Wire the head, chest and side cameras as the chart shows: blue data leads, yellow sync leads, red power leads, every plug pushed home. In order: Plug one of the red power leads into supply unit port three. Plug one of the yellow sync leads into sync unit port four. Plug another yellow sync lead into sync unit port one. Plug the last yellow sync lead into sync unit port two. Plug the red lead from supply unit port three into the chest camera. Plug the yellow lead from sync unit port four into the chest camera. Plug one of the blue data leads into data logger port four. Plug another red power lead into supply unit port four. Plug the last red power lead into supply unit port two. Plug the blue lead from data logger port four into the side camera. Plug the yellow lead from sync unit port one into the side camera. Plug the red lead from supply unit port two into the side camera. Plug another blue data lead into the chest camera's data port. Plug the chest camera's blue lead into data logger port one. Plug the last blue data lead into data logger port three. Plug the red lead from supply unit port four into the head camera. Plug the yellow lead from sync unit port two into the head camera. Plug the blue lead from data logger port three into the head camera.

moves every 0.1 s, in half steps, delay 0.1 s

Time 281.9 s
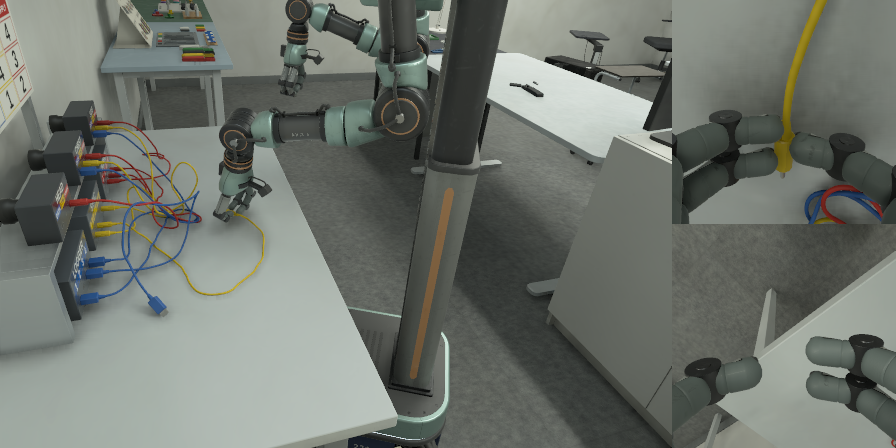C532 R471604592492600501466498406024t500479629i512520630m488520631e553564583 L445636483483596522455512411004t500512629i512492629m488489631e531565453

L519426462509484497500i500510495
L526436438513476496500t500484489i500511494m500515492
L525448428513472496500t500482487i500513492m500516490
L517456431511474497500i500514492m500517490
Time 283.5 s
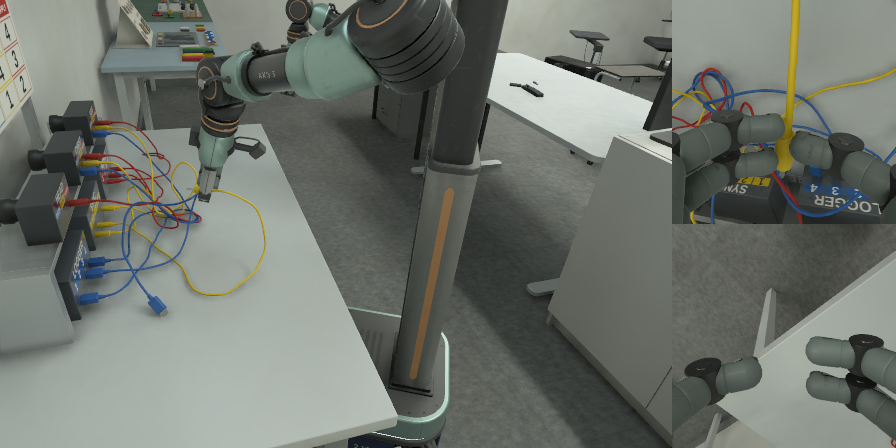C532 R471604592492600501466498406024t500479629i512520630m488520631e553564583 L439603438472594521508524403004t500512630i512492630m488490631e512519379

L402490453499476501500
L404500467499480501500
L410512476499488501500t500484489i500511493m500514492
L415520479499492501500t500483488i500512492m500516491
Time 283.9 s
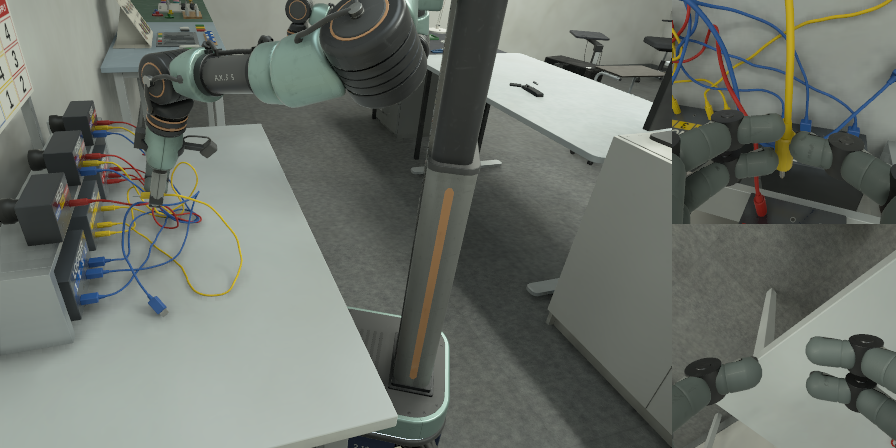C532 R471604592492600501466498406024t500479629i512520630m488520631e553564583 L416603428469594516525524406004t500512630i512492630m488490631e507535389

L423520480t500481486i500513491m500517490
L434516483t500480485i500514491m500518489
L449508485
L465502487t500481486i500513491m500517490
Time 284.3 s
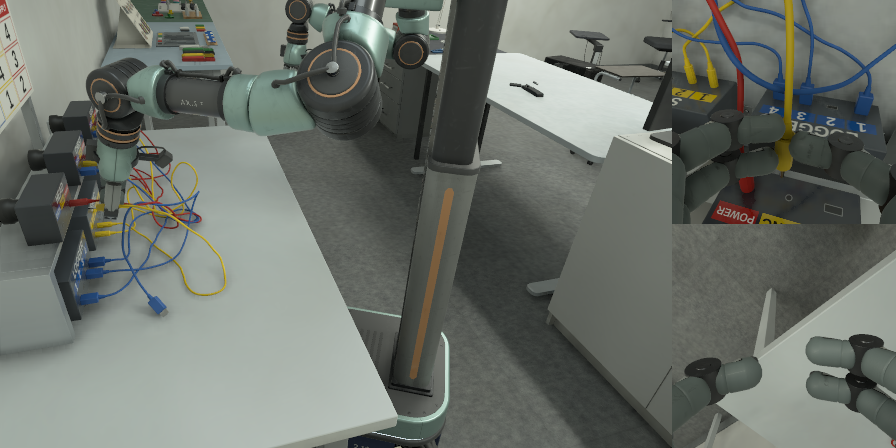C532 R471604592492600501466498406024t500479629i512520630m488520631e553564583 L401607424468594515526524407004t500512631i512492630m488489632e498545400

L482498493t500483488i500512493m500516491
L496498499t500485489i500510493m500514492
hold
hold
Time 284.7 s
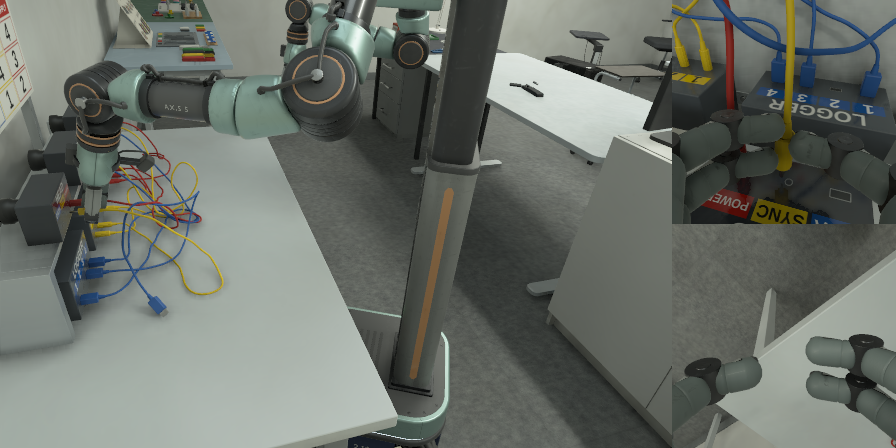C532 R471604592492600501466498406024t500479629i512520630m488520631e553564583 L398607423468594515526524406004t500512631i512492631m488489632e496546401

hold
hold
hold
L501498501
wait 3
L501496496501496499500
L502496490501494499500
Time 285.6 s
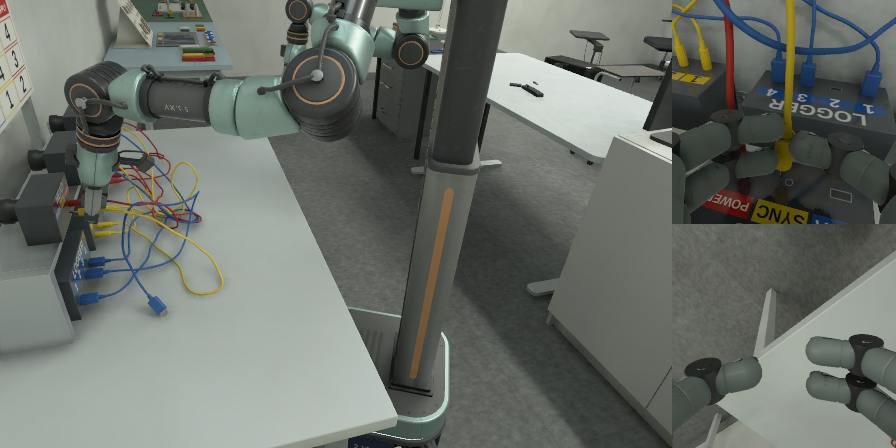C532 R471604592492600501466498406024t500479629i512520630m488520631e553564583 L398607423468594515527524407004t500512631i512492631m488489632e496546402

hold
L503496497
hold
hold
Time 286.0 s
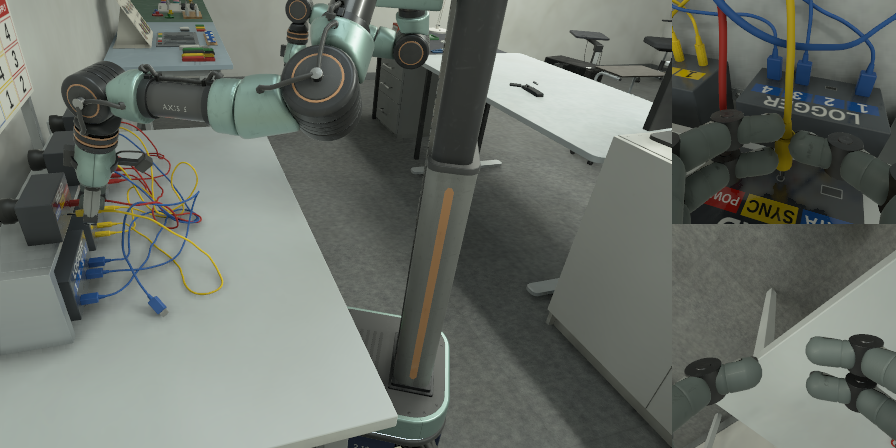C532 R471604592492600501466498406024t500479629i512520630m488520631e553564583 L398606422468594514529524407004t500512631i512492631m488489632e495545401

L501498501500502497500
L497498500
L492496500
L490496498501500499500
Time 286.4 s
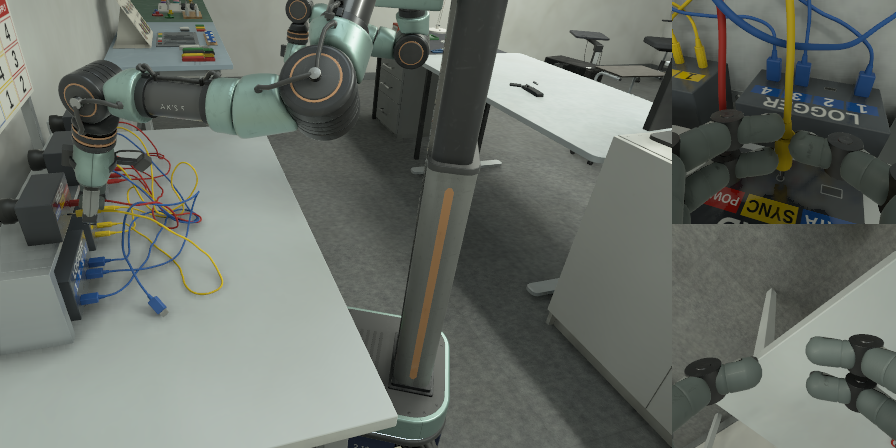C532 R471604592492600501466498406024t500479629i512520630m488520631e553564583 L397606422470594515528524407004t500512631i512492631m488489632e494546402

L492498497
L489496497t500483488i500512493m500516491
L485496496t500482486i500513491m500517490
L485496496t500480485i500515491m500518489
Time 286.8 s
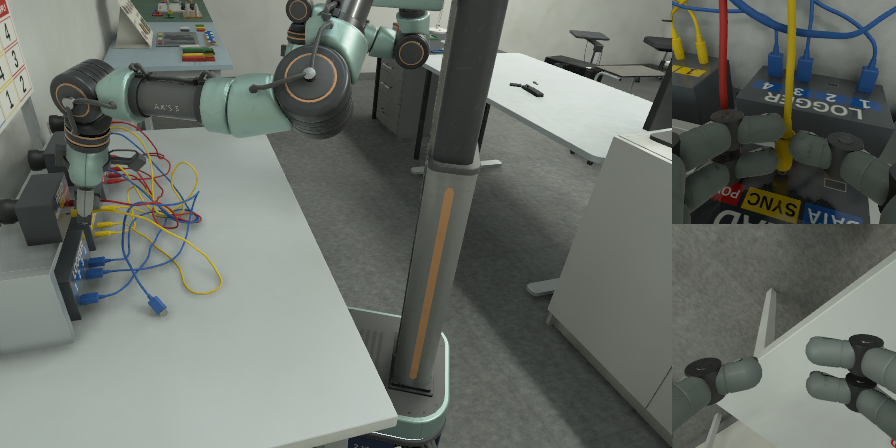C532 R472604592492600501466498406024t500479629i512520630m488520631e553564583 L396606421471594515529524407004t500512631i512492631m488489632e492546403

L482496495
L479494493
hold
hold
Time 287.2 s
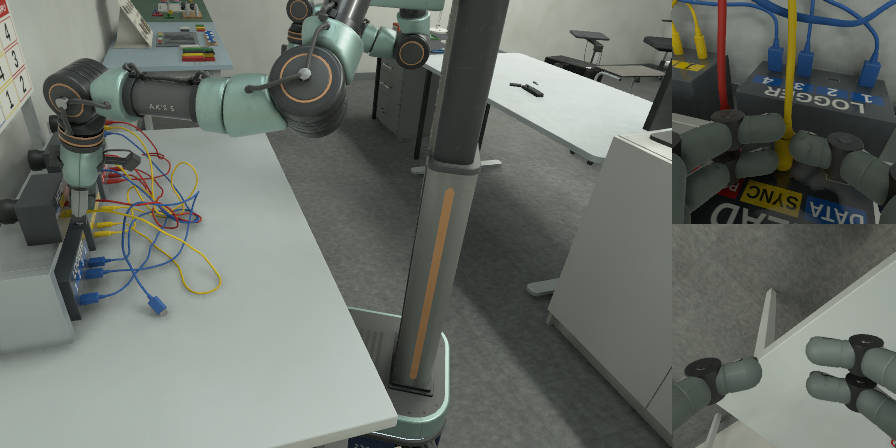C532 R472604592491600501466498406024t500479629i512520630m488520631e553564583 L394606421471595516529524407003t500512631i512492631m488489632e490546404

hold
hold
L493494498t500482486i500512491m500516490
L501494501t500492493i500503496m500506495
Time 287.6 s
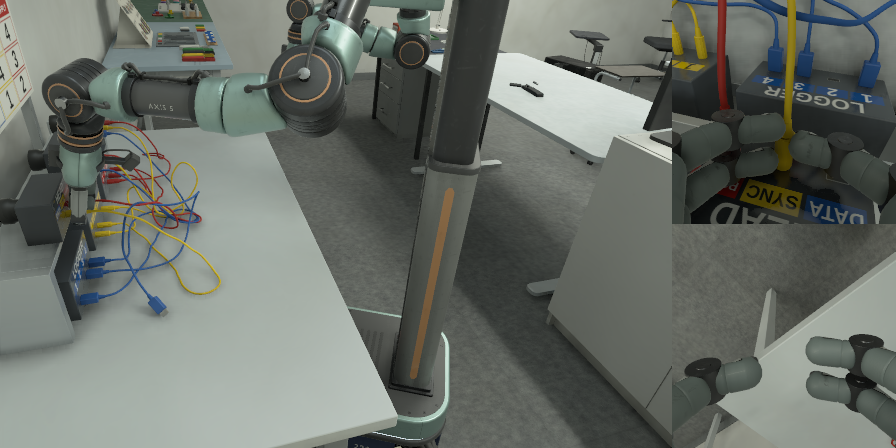C532 R472604592491600501466498406024t500479629i512520630m488520631e553564583 L394606421471594515529524407003t500512631i512492631m488490632e490546404

Lt500504498i500492499m500495498
L501496501t500509499i500488500m500491499
Lt500511500i500487501m500489500
Lt500508500m500493500
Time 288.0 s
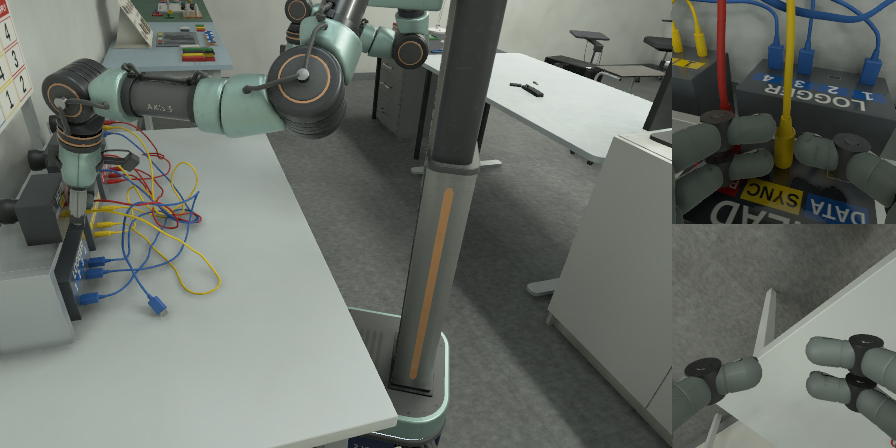C532 R471604592492600501466498406024t500479629i512520630m488520631e553564583 L394606421470594515529524407019t500518630i512483630m488483630e491546403

L504496501t500503500i500497500m500497500
hold
L511490503t500502500i500499500m500498500
L527476507
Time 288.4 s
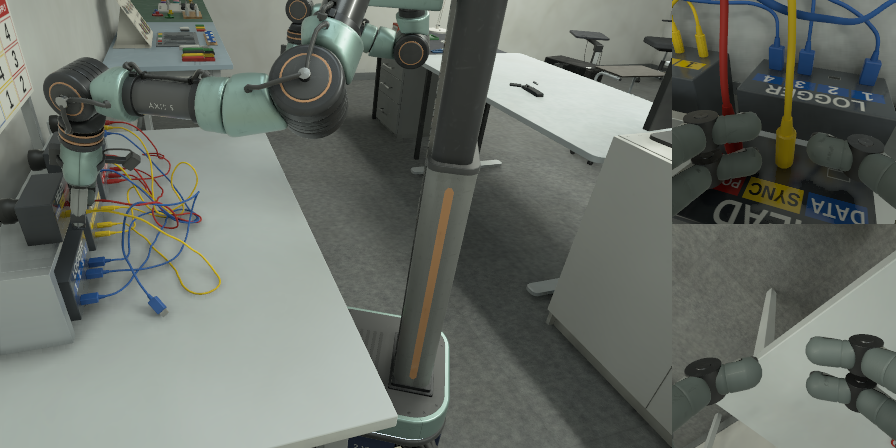C532 R471604592492600501466498406024t500479629i512520630m488520631e553564583 L395605421470594515529524407025t500522629i512479631m488480630e492546403

L545462509499496501500
L559454507497490500500
L564462502496480496500
L560480492493468490500
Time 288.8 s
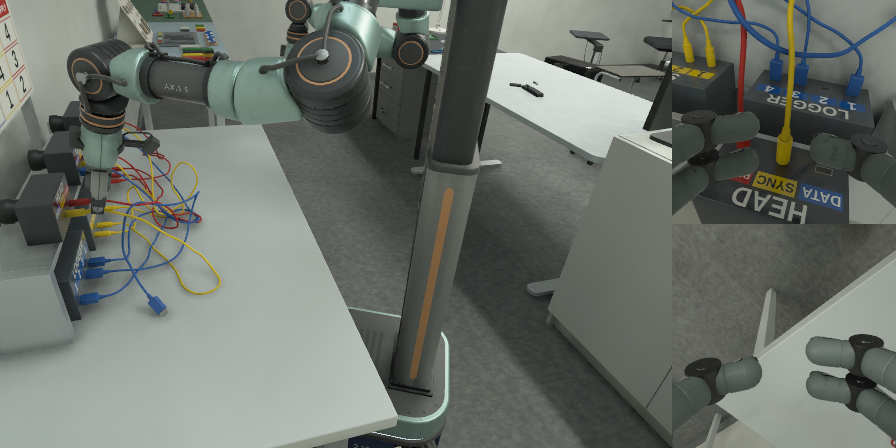C532 R472604592492600501466498406024t500479629i512520630m488520631e553564583 L406597422470595511536522409028t500523629i512478631m488478630e499537392

L551492484493456487500
L550494480493448484500
L556498471495440480500
L557506464496432476500
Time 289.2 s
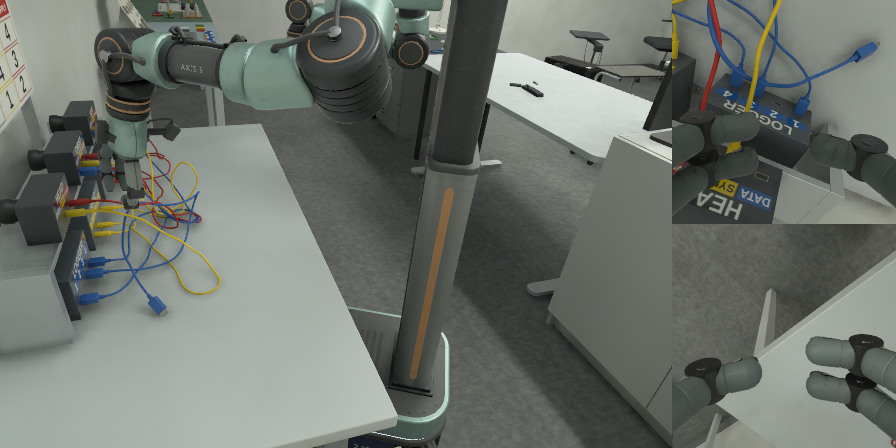C532 R471604592492600501466498406024t500479629i512520630m488520631e553564583 L416597417479598497568512428028t500524629i512478631m488478630e502533388

L552518456502424470500
L540530453509420469500
L532540452517418469500
L525546451523418472500
